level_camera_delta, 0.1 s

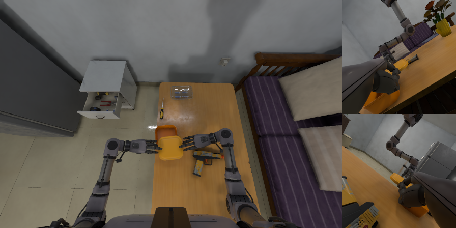R 134 774 68, -45 88 -14, -87 -47 -14, 24, tips 28 80 95, 26 102 126, 5 135 117, -16 102 122, -40 102 103. L -137 774 44, 47 88 -6, -88 47 -1, 23, tips 28 -79 95, 25 -100 126, 5 -134 117, -15 -99 123, -40 -102 103. Base. Head 0 69. Camera 989, 0 93 36, 100 0 0

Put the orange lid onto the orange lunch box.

R496500500500500500496t500504495i511503499m500499500r488510497 L504500500500501500496t501496495i501497499m500500500r498489497 B499504501 E500500
